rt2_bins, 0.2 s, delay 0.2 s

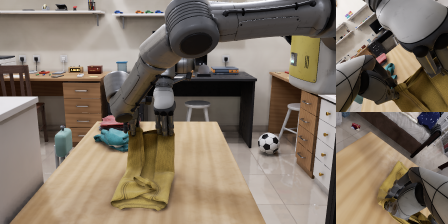R 530 -73 894, -1 -22 -98, 5 98 -22, 0, tips 18 44 133, 25 59 135, 7 61 135, -11 55 131. L 649 -78 893, -1 -22 -98, 4 97 -22, 0, tips 17 -43 135, 26 -56 136, 6 -53 136, -11 -52 132. Base. Camera 514 1005 1222, 1 -97 -24, -100 -2 0

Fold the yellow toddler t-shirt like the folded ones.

0 129 142 132 122 128 128 254 128 128 128 128 128 128 128 128 128 128 128 128 129 141 132 122 128 128 255 128 128 128 128 128 128 128 128 128 128 128 128 128 128 128
